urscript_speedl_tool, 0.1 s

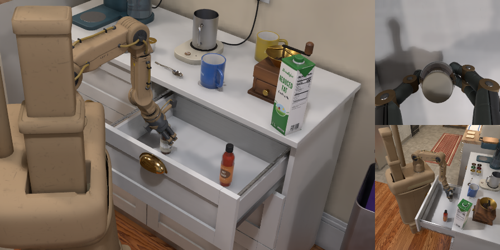R -10 1075 1447, 36 88 32, 66 0 -75, 31, tips 0 -24 122, 10 21 122, -10 23 123. Camera 1738, 3 58 82, 100 -5 0

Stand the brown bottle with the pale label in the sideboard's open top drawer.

speedl(in_tool([0.000, 0.000, 0.000, 0.00, 0.00, 0.00]), a=5)
rq_move(216)
set_thumb([0.000, -0.080, 0.035])
set_index([0.000, 0.057, 0.020])
set_middle([0.000, 0.073, 0.025])
